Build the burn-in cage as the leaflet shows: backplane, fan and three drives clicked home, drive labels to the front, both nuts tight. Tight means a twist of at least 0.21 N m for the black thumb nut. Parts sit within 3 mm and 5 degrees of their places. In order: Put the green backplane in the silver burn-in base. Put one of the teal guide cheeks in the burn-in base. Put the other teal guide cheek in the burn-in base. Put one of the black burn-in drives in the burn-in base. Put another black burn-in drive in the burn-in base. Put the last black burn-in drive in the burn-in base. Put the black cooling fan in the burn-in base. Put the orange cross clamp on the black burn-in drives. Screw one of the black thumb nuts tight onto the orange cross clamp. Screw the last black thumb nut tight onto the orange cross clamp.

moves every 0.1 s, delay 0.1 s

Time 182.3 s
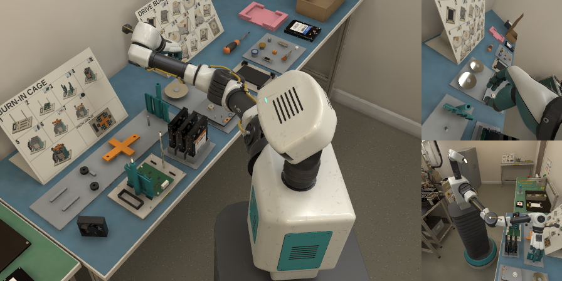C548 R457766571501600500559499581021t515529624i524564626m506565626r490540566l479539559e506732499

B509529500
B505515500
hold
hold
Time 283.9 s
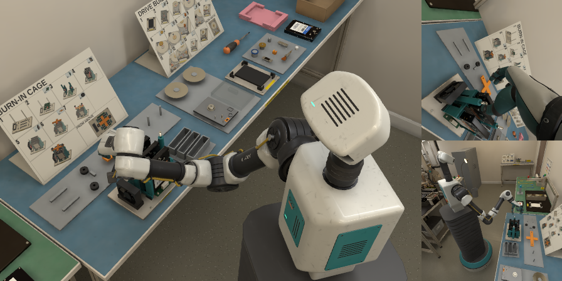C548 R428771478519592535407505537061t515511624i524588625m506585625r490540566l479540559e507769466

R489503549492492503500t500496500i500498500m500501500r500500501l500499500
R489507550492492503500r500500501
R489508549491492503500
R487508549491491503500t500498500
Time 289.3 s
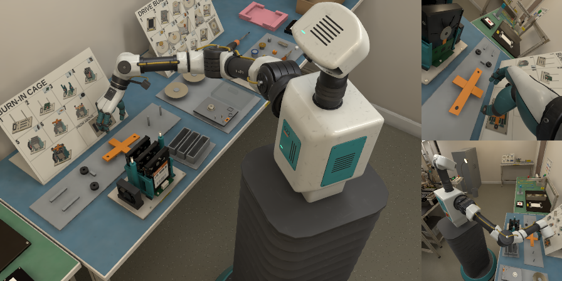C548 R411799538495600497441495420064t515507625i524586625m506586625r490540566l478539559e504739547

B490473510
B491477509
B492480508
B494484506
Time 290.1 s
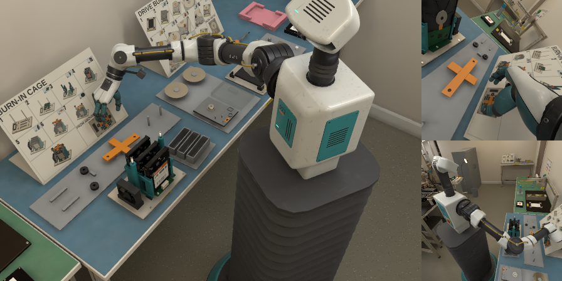C548 R407799549495600497444495417064t515507625i524586625m506586625r490540566l478539559e499739563

R502498497500499500500
R504500493500495501500
R506503488500489501500
R510505481500481501500
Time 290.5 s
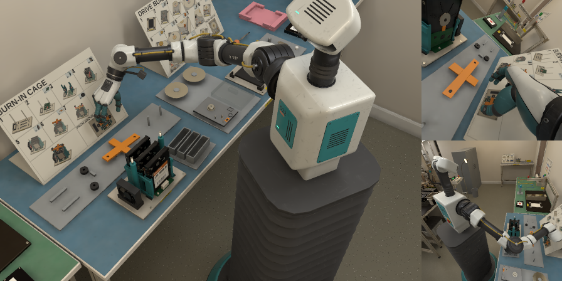C548 R408800546495600496450494413064t515507625i524586625m506586625r490540566l478539559e499741562

R512506474499476502500
R514507470499473503500
R515507469499472503500
R515507471500472502500
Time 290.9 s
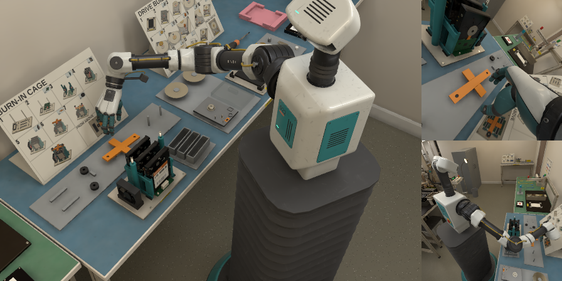C548 R412803537493600494480492402064t515507625i524586625m506586625r490540566l478539559e496745558

R513507473500474502500
R510508479500481501500
R507508487500488501500
R504507494
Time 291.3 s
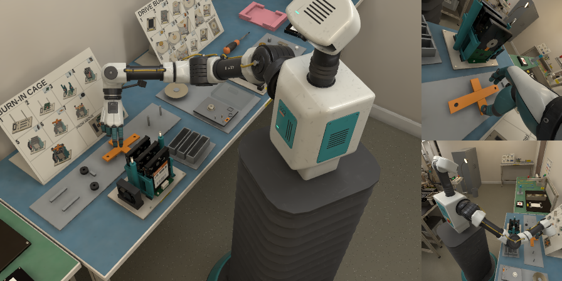C548 R416807526493599491513492401064t515507625i524586625m506586625r490540566l478539559e492752548

R503505498500498500500
R502502500
hold
hold
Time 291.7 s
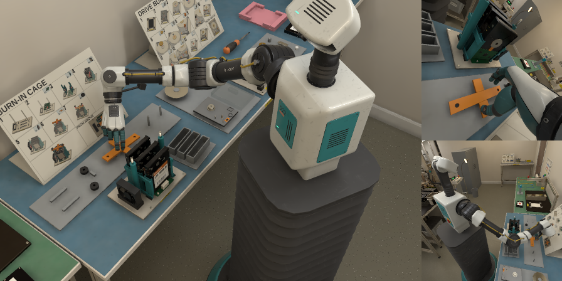C548 R417809526493599491515492401064t515507625i524586625m506586625r490540566l478539559e491752547

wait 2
R501501498
R501504498501500500500
R502509497501500499500
R502512498502501499500
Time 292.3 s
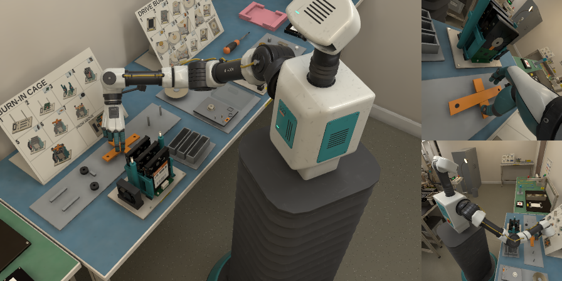C548 R417812526494599492515493401064t515507625i524586625m506586625r490540566l478539559e491753545

R502515498
R501515498t500504500i500495500m500495500
R501511499
R501507499t500504500i500495500m500495500
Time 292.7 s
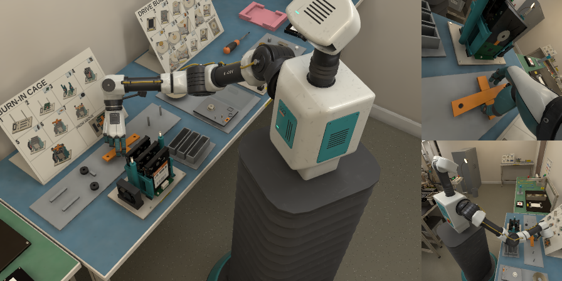C548 R417818525494600493514494401060t515509625i524583625m506584625r490540566l478539559e490755542

Rt500504500i500495500m500495500
Rt500504500i500495500m500495500
Rt500499500i500495500m500495500
Rt500501500i500499500m500499500
Rt500507499i500498499m500498499r500500499
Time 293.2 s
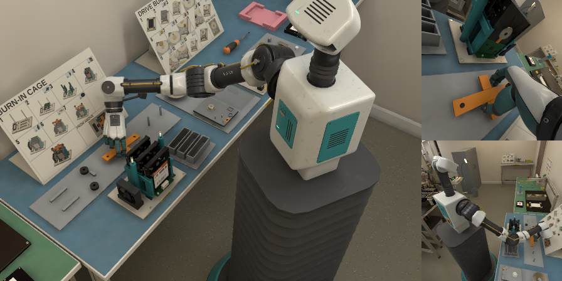C548 R417819525494600493514494401052t515510625i524577625m506578625r490540566l478539559e490756541

Rt500513499i500496499m500496499r500500497l501501498
Rt500516498i499494499m500494498l501501497
Rr500500497
R502496499t501515498i499492499m500492498r500500497l501500498
R502486499r500500497l500500498
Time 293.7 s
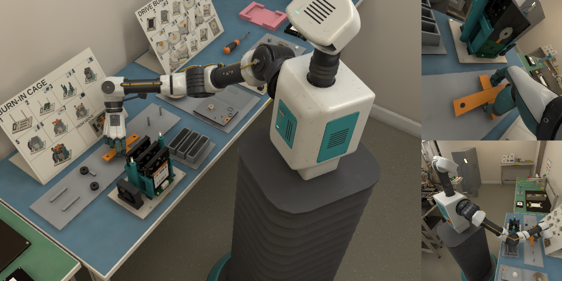C548 R417819525494600493514494401049t515513624i523577625m506577625r490540563l479540556e490756541

R501474500r500500497l500500498
R501459500501499499500r500500497l500500498
R502450499
R502445498501500499500r500501497l500501498
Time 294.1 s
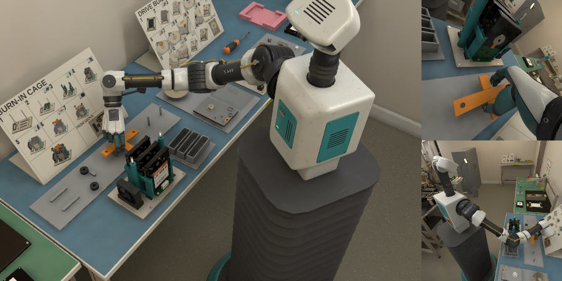C548 R417808525495600494515495401048t515513624i523576625m507577625r490540560l479540554e491752548

R504446495501500499500
R508451489
R512456482501500499500r499501499l500501499
R518463472501500498500
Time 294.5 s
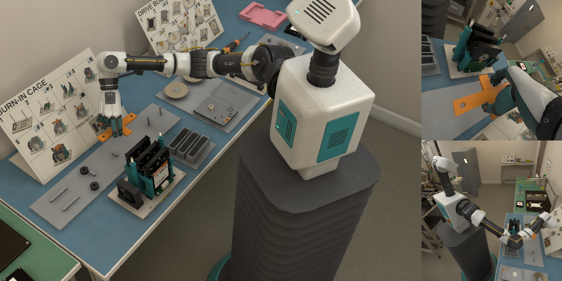C548 R418789523496600495515496401048t515514624i523576625m507577625r490541557l478541552e492745554

R522469465501499498500
R525473461501499499500i501493500m499493499r500501499l500501499
R526474458501500499500
R527474457501500499500
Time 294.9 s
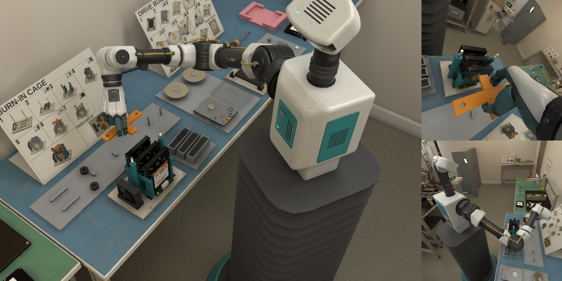C548 R426776511497600497516498401048t515514624i523576625m507577625r490542557l478542551e495741559

R526475457
R525477459501499499500
R523482462
R515498475501500498500
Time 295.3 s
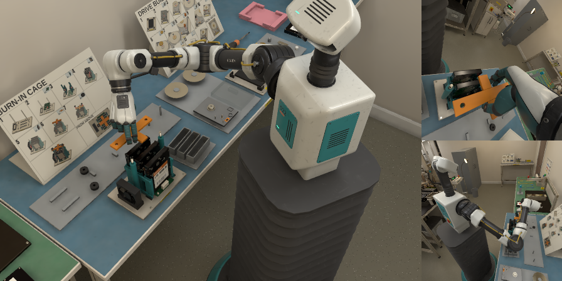C548 R437767494498600499516499401048t515513624i524576626m507577625r490542556l478542551e494744557

R507514488
R503516497
R501509499
R501503499
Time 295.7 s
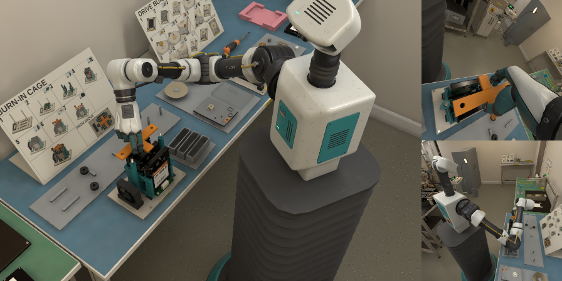C548 R441770487500600500516500401048t515513624i524576626m507577625r490542556l478542551e495751551

R501501499
Rt502515498r500501500
hold
hold
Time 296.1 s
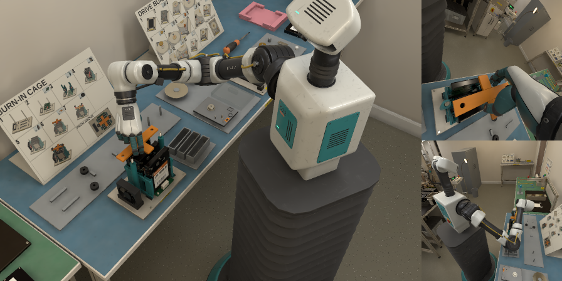C548 R441771487500600500516500401048t516514624i524576626m507577625r490543556l478542551e495752551

hold
hold
hold
R504499500
R507500501
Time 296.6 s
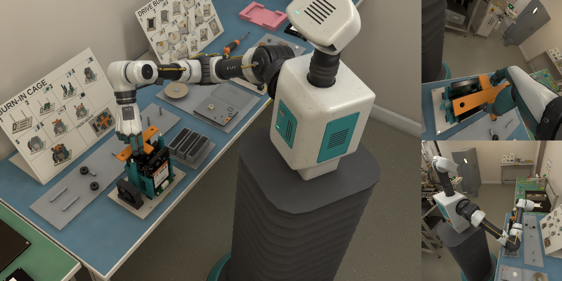C548 R441771487500600500516500401048t516514624i524576626m507577625r490543556l478542551e495751552

R512500503
R515501505500499499500
R513501504
R508502502
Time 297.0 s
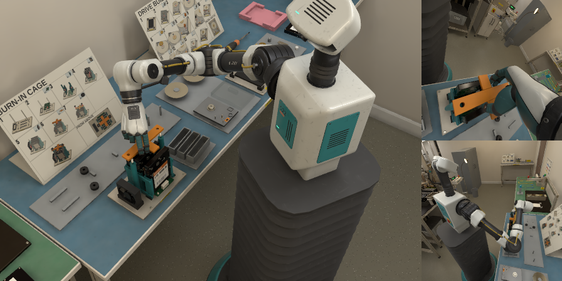C548 R445772489501600500517500401048t516514624i524576626m507577625r490543556l478542551e498747558

R504501500
R502501499
hold
R500499499
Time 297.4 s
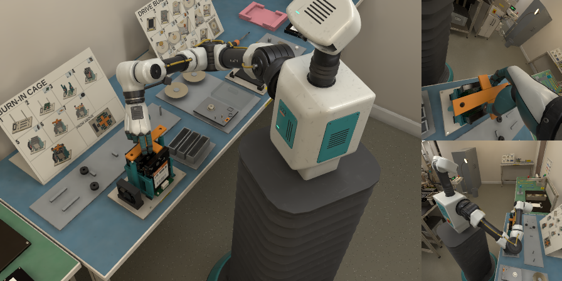C548 R447773490501600500517500401048t516514624i524576626m507577625r490543556l478542551e499744561

hold
hold
hold
hold
hold
R500499499
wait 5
R500499498500500499500
R500500498
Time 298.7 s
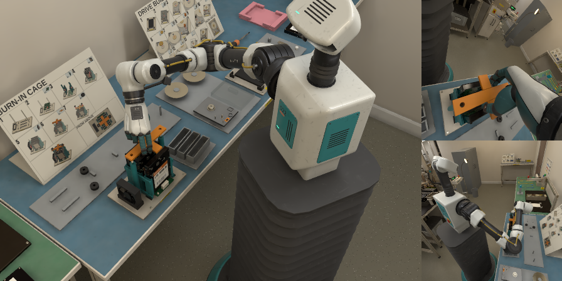C548 R447773490501600500517500401048t516514624i524576626m507577625r490543556l478542551e499744561

R500502498
R501503499
R501504499
R501503499
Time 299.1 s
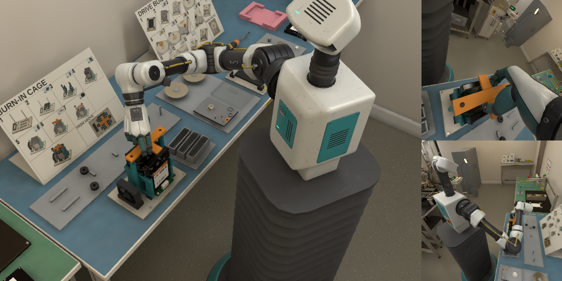C548 R447775490502600500517499401048t516514624i524576626m507577625r490543556l478542551e500746560

R501502499
R500501499
Ri500492498m498492498
hold
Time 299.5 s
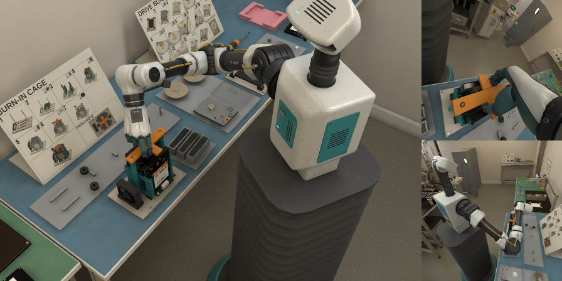C548 R446776490502600500517499401048t516514624i524576626m507577625r490543556l478542551e500747559

hold
R501500498
R501502498
R501505499
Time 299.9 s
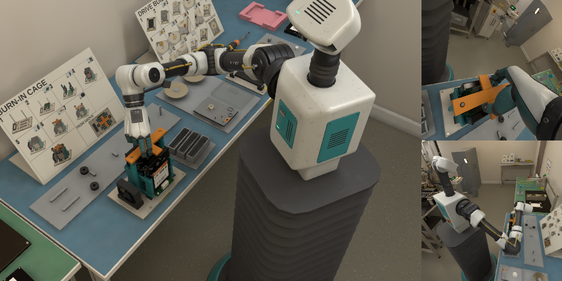C548 R447777490502600500517499401048t516513624i523576625m506577625r490543556l478542551e500747559

R501506499t500515498i501493499
R501507499
R500506499
R500504499
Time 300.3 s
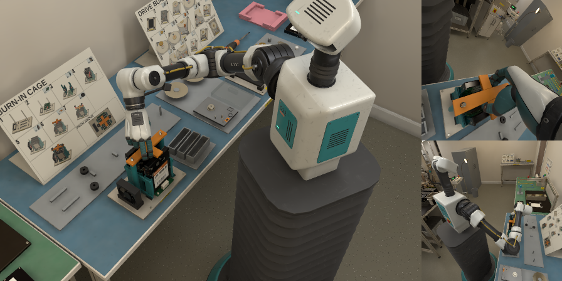C548 R447779489502600500517499401048t516513624i524576625m506577625r490543556l478542551e501749558

R500505499
hold
hold
hold
hold
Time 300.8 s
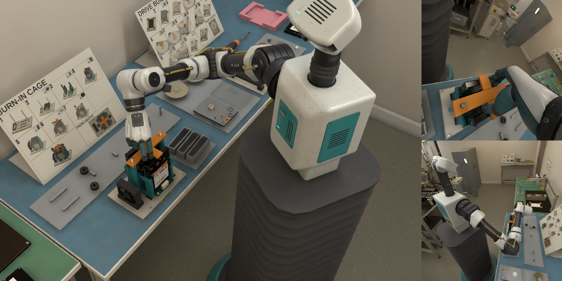C548 R447780489502600499517499401048t515513624i524575625m506577625r490543556l478542551e501750558

hold
R500500500501500500500t500508500i500497500m499496500
R500498500t500501500i500500501m500499500
Rt500498500i500502500m500502500
Rt500496500i500504500m500504500
Rt500494500i500509500m500508500r500499502l500499501
Ri500509500m500508500r500500504l501498505
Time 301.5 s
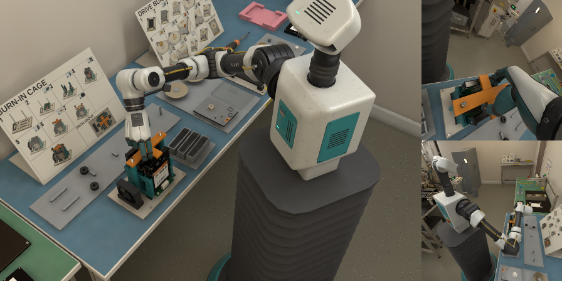C548 R446780490502600500517499401054t515510624i524578625m506580625r490543556l478542551e501750558

Rt500498500i500509500m500505500r500499505l500499503
Ri500503500m500501500r500499503l501498505
Rt499499500i500499500m500499500r500497504l500500503
hold
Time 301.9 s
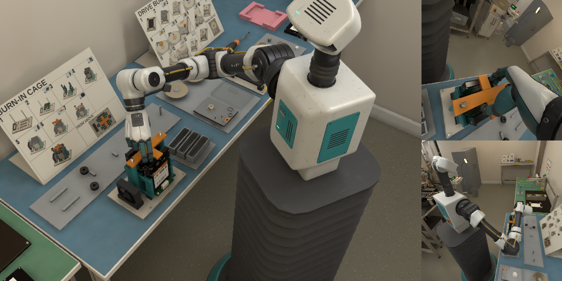C548 R447780490502600500517499401063t516508624i524587625m506586625r490542561l478540556e501750558

Rr500499503l500500502
Rr500500502
Rr500500502
Rr500500502l501500501
hold
R500498499t498499500l500499501
R500493499l500499501
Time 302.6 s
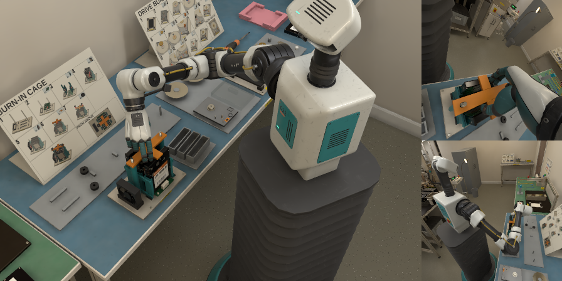C548 R447780490502600500517499401062t516509624i524586625m506586625r490540566l479540559e501750558

R500486499500501500500t499505500i500494500m500494500
R500475499500504500500t501502500i500499500m500499500
R496469503500509500500t501507500i500497500m500497499r500501499l500500499
R484479514500513500500t501504500i500495500m500495500r500501500l501500500
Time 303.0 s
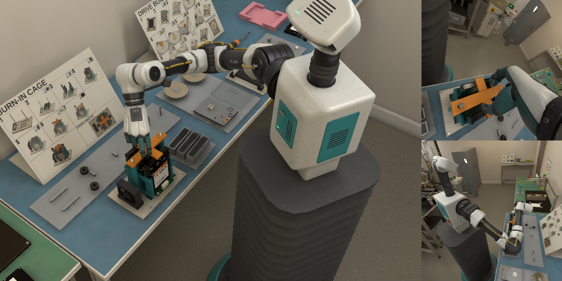C548 R446772490502600500511500401057t515511624i524583625m506583625r490540566l479539560e499741563

R471495525500516500500t500504500i500495500m500495500
R463506532500517501500t500504500i500495500m500495500
R460508534500517501500t500504500i500496500m500496500
R463509532501516501500t500504500
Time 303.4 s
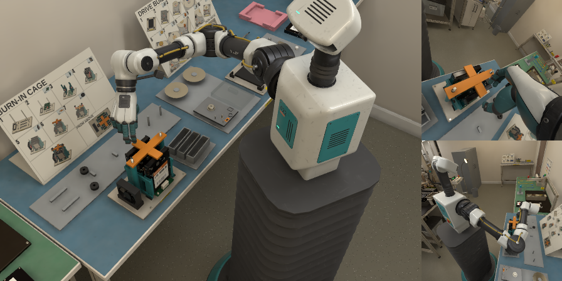C548 R432772503502600499487499401045t515517624i524576625m506577625r490541566l479539560e500732567

R466508529501514501500t500504500i500498500m500498500r500500499l500500499
R475505522501511501500t500501500r500499500l499500500
R485502513500507501500t500504499i500497499m500497499r500500499l500500499
R493500505t500499500i500499500m500499500r500500501l500500501
